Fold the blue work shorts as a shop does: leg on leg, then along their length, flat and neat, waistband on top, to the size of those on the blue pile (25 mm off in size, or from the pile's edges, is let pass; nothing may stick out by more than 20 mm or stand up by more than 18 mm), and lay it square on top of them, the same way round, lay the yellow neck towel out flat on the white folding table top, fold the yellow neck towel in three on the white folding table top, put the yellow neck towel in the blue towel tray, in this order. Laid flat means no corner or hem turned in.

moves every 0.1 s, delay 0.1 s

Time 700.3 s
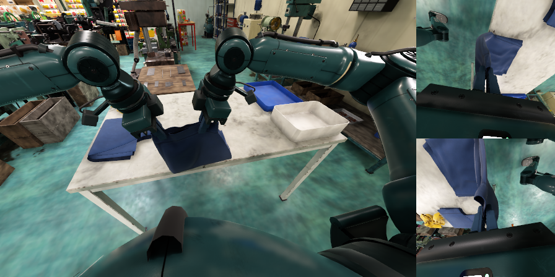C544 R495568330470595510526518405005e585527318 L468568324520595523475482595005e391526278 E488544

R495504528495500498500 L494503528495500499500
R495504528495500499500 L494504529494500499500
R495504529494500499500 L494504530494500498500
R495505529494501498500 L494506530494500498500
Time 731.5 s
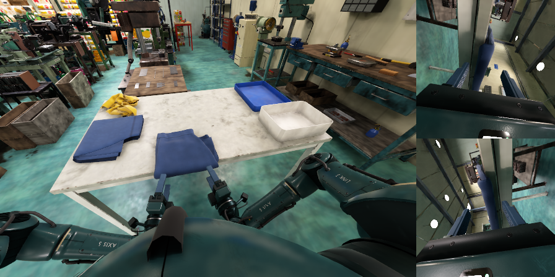C544 R501626330458501591500600500071e582584305 L458625322498500600501400500071e397585265 E488544

R504501509501500500497 L493501506501500500497
R507502518502500500505 L486503512501500500494
R505503521 L487503516501499500500
R499502517501500500497 L493502516501500500500
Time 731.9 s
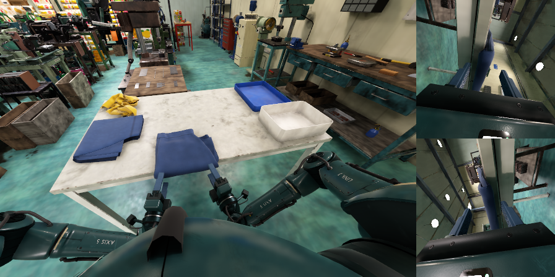C544 R502626334458499591500600501066e583583306 L456626324498499600501400499065e395584265 E488544

R497502515 L496500515
R496501514 L496500514501500500495
R497501511501500500500 L497501511
R498500507 L499501507
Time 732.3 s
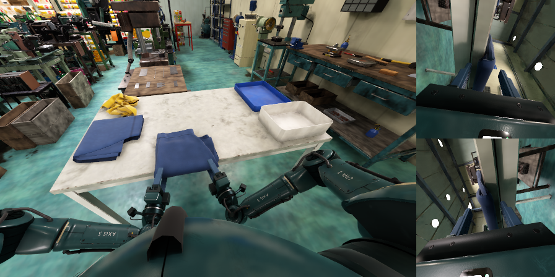C544 R501627341458498591500600502063e582582307 L453626331498497600501400497060e395583266 E488544

L500500503500500501500
R499500501500500500503 L500500501
R500500500500500500503
R500500500500500500482 L500500500500500500487
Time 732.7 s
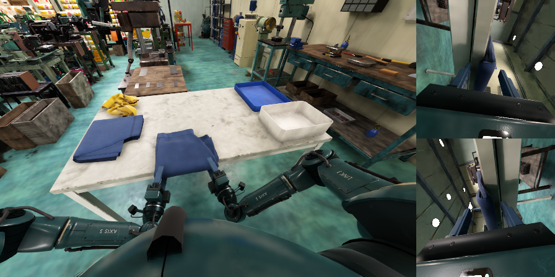C544 R501627342458497591500600503066e582582307 L453626332498497600502400497060e396582266 E488544

hold
hold
hold
R500500499500500500488 L500500500500500500487
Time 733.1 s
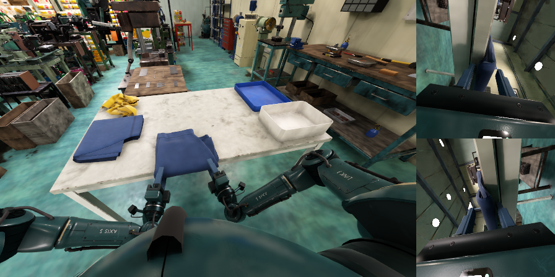C544 R501627342458497591500600503047e582582307 L453626332498497600502400497047e396582266 E488544

hold
hold
hold
R500500500500500500487 L500500500500500500490
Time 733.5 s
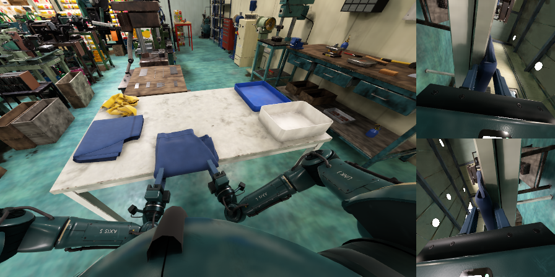C544 R501627342458497591500600503035e582582307 L453626332498497600502400497034e396582266 E488544

L500500500500500500490
L500500500500500500496
hold
hold
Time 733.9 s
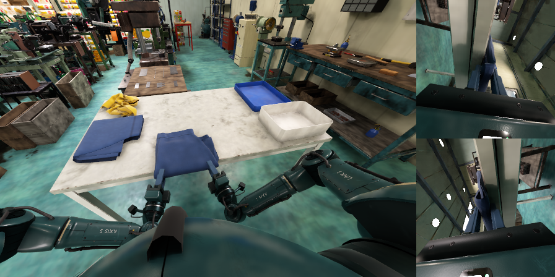C544 R501627342458497591500600503022e582582307 L453626332498497600502400497022e396582266 E488544

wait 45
R500500500500500500493 L500500500500500500493
hold
hold
hold
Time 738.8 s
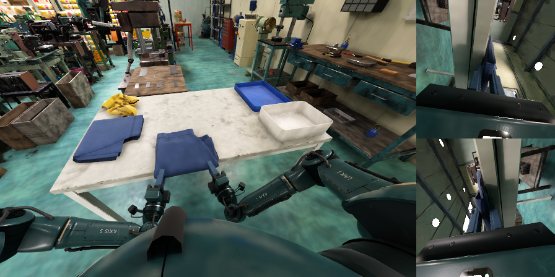C544 R501627342458497591500600503015e582582307 L453626332498497600502400497017e396582266 E488544

R500500501500500500495 L500500500500500500493
hold
R500500500500500500495 L500500500500500500493
R500500500
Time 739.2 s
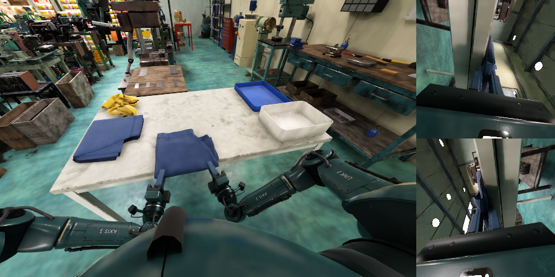C544 R501627342458497591500600503010e582582307 L453626332498497600502400497011e396582266 E488544

R500500500500500500495 L500500500500500500495
R500500500500500500495 L500500500500500500495
R500500500500500500495 L500500500500500500495
R500500500500500500495
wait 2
E507500
E528497
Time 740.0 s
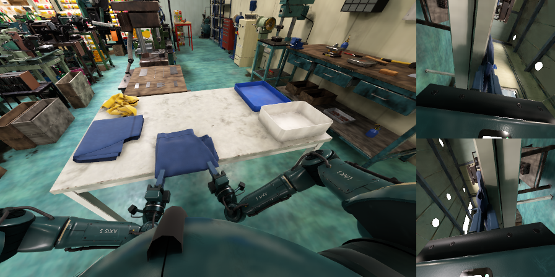C544 R501627342458497591500600503009e582582307 L453626332498497600502400497010e396582266 E488544

E559494
E593489
E622486
E643483
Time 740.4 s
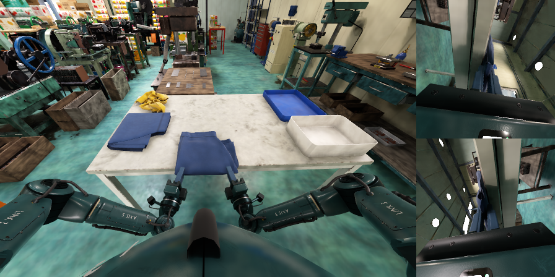C542 R529628338482497598501600503009e598583284 L480627341523497597501400497010e408583291 E502542

E654483
E652483
E638484
E612487
